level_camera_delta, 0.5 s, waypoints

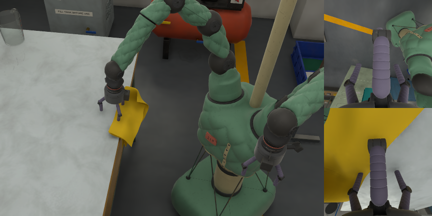R -160 1203 1077, -6 100 0, -58 -3 -82, 101. L 350 981 640, 0 100 0, -64 0 77, 102. Camera 2027, 3 73 68, 100 -4 0

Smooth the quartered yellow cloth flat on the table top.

R474502501500500500501 L500500501
